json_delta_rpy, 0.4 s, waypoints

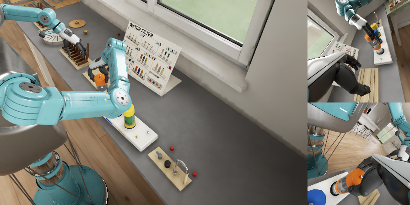R 408 23 205, 0 0 -100, -50 87 0, 48, tips 16 13 124, 23 76 125, 6 77 125. L 422 252 234, 0 0 -100, -58 82 0, 62, tips 15 -8 125, 24 -85 126, 6 -85 126. Base. Camera 2 -773 948, 48 49 -73, 71 -70 0

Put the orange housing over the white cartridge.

{"right": {"position": {"x": 0.5, "y": 0.8, "z": -10.8}, "grip": 0.35, "thumb": {"thumb_x": 1.5, "thumb_y": 28.1, "thumb_z": -6.1}, "index": {"index_x": -1.8, "index_y": -14.2, "index_z": -3.0}, "middle": {"middle_x": 0.7, "middle_y": -13.7, "middle_z": -3.9}}, "left": {"position": {"x": -0.1, "y": 0.0, "z": 0.0}, "thumb": {"thumb_x": 0.1, "thumb_y": -0.1, "thumb_z": 0.0}, "index": {"index_x": -0.3, "index_y": -0.6, "index_z": -0.1}, "middle": {"middle_x": 0.0, "middle_y": -0.2, "middle_z": 0.0}}, "base": {"forward": 0.0, "left": -0.1, "turn_left": 0.0}}
